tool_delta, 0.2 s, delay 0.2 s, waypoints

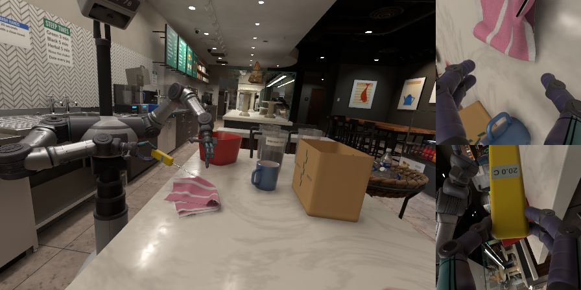R -225 215 727, 95 17 26, -21 97 12, 26, tips 0 -17 96, 8 19 96, -8 20 96. L -16 216 679, 14 71 -69, -13 70 70, 58, tips 0 35 96, 8 -34 97, -8 -34 97. Camera 1176, 2 22 97, 100 -8 0

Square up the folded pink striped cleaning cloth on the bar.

R500500500500500500485t500532479i500466480m500482494 L503501508496502502494t500495500i500504500m500503500
